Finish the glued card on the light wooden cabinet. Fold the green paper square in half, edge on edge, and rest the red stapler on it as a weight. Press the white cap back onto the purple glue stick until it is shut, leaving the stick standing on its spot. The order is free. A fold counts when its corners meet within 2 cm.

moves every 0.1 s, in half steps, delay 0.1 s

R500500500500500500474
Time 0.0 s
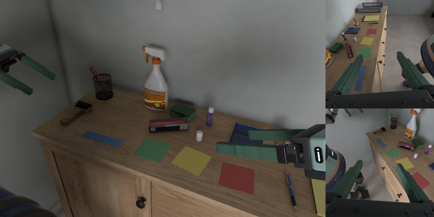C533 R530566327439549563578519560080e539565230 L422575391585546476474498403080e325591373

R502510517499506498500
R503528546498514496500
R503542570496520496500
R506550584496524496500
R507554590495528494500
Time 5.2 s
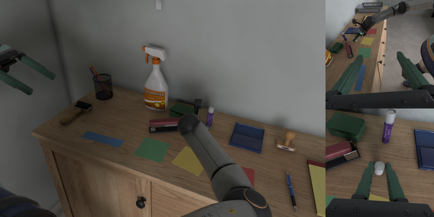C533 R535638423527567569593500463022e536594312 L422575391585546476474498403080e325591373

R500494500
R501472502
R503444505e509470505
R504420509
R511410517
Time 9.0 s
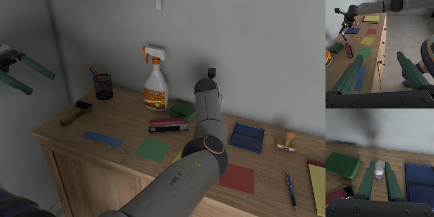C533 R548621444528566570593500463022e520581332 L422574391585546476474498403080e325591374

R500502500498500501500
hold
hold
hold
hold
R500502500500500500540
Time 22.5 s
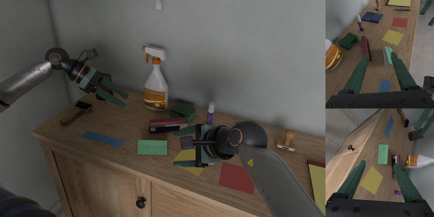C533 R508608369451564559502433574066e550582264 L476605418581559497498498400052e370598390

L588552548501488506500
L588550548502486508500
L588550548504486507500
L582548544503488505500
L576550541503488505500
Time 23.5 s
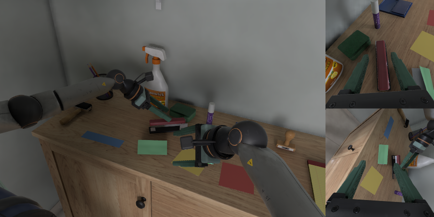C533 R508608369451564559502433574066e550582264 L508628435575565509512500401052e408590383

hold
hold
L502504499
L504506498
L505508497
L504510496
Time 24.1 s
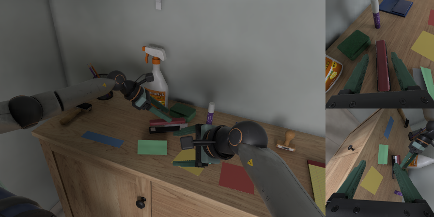C533 R508608369451564559502433575066e550582264 L508629434575565509513500401052e409590382

L503510496
L502510499
L502510499
L502512499
L502512499
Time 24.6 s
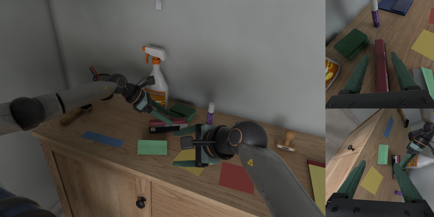C533 R508608369451564559502433574066e550582264 L509632434575565510513500401052e410591382

L502510499
L500510500
L500512500
L500512500
L500510500
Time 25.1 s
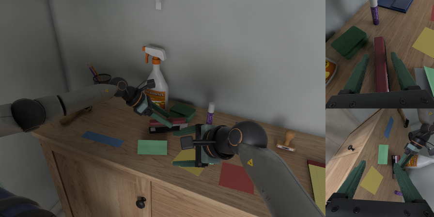C533 R508608369451564559502433574066e550582264 L509635434575565509513500401052e411592381

L500510500
L500510500
L500508500501500502500
hold
hold
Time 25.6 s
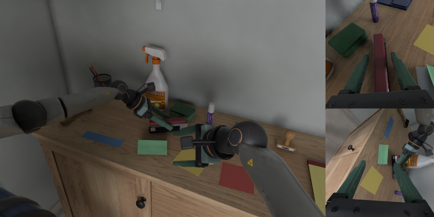C533 R508608369451564559502433575066e550582264 L509637434575566510513500401052e412592380

hold
L500500500500500500460
L500500500500500500460
L500500500500500500460
L500500500500500500460
hold
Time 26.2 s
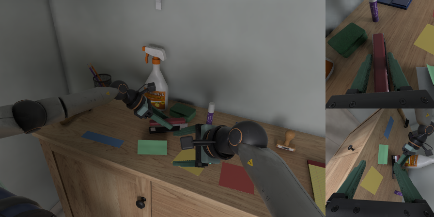C533 R508608369451564559502433574066e550582264 L509637434575566510513500401026e412592380

hold
L500492500
L500468500
L496442496
L480432478499504498500
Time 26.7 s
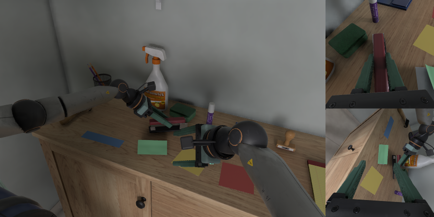C533 R508609369451564559502433575066e550582264 L509633434575566510513500401025e409591382

L464442460499510498500
L452468443499514498500e425538519
L449490438499514498500
L455502446500512500500
L467502461498510501500
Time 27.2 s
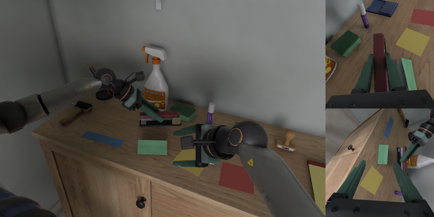C533 R508608369451564559502433574066e550582264 L498623421576565503504500400025e390599387

L483500479
L495498494499502498500
hold
hold
hold
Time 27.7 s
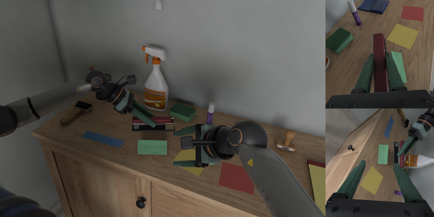C533 R508608369451564559502433575066e550582264 L495624417576565500500500400025e387600387

L505502478500502500500
L508504454
L508510440500502500500
L506518441500502500500
L504530462
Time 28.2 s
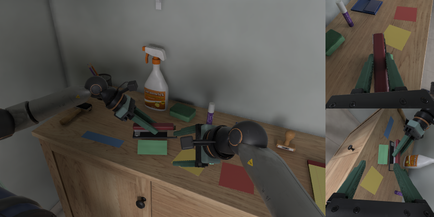C533 R508608369451564559502433574066e550582264 L497626406576565499499500400025e385604385

L502540486
L499542498
L499536498
L500520500
hold
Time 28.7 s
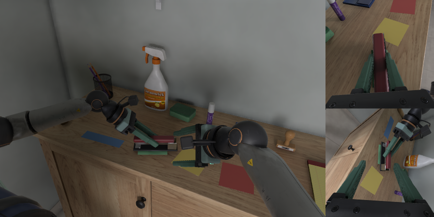C533 R508608369451564559502433575066e550582264 L497635404576565499499500400025e385608383

hold
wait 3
L498502501
L498504501
L498508501
L500508500
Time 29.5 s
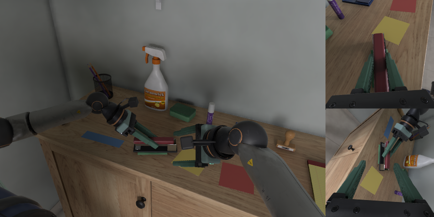C533 R508608369451564559502433575066e550581264 L497636404576566499499500400025e385608383

L500508500
L500508500
L499508498503500501500
L499512498
L500500500500500500500
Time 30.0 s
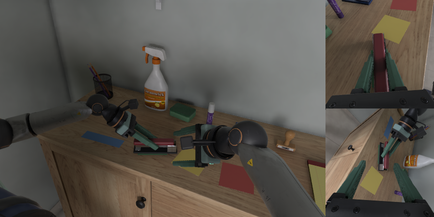C533 R508608369451564559502433574066e550581264 L497637404576565500499501400025e384609383

L498498501498500501500
L500500500
hold
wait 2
L500500500500500500540
hold
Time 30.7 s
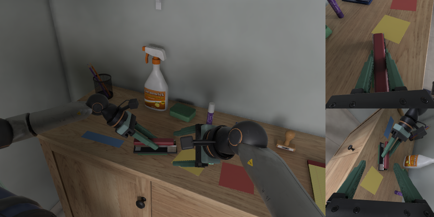C533 R508608369451564559502433575066e550582264 L497637404576566499499500400025e385609383

hold
hold
hold
hold
hold
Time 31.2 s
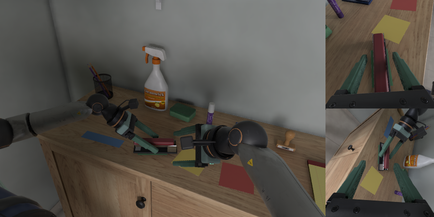C533 R508608369451564559502433574066e550582264 L497637404576566499499500400065e385609383

hold
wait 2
L500486500
L499462498
L489440492
L470428479
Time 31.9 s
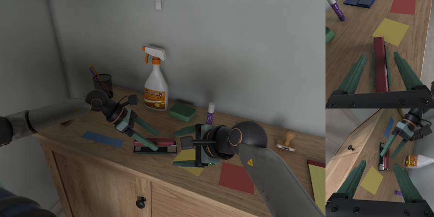C533 R508608369451564559502433574066e550581264 L496630403576566499499500400065e384606385

L452430466
L438440457
L441456458
L453470468
L471482478
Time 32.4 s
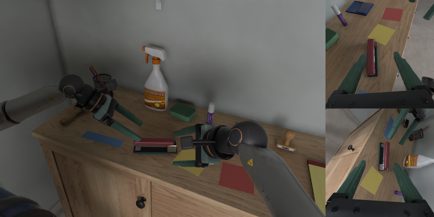C533 R508608369451564559502433574066e550582264 L482615394576565500499501400065e371603387

L488494490
hold
hold
hold
hold
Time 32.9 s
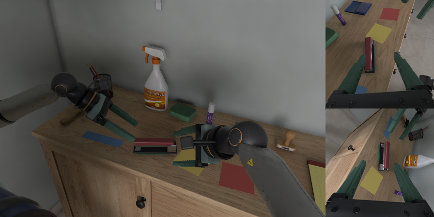C533 R508608369451564559502433575066e550582264 L480615392575566499499500400065e370603387

hold
hold
hold
hold
hold
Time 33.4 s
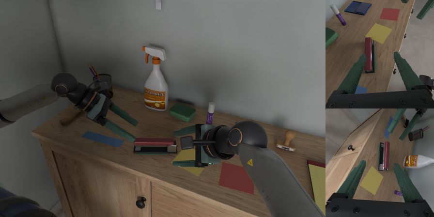C533 R508608369451564559502433574066e550582264 L480615392575566499499500400065e370603387

done
